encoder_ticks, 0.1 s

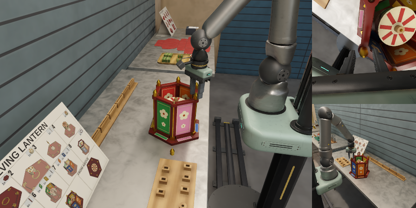R joints -23 2 -9 139 0 39 -32, 337 73 1045, 0 0 -100, 71 -71 0, 36. Torso joints 595. Base. Camera 323 952 1514, 18 -84 -52, -98 -20 0
1789,2069,1944,3630,2052,2497,1689,36,595,0,0,2048

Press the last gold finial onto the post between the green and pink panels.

1778,2049,1956,3593,2048,2554,1767,36,595,0,0,2048
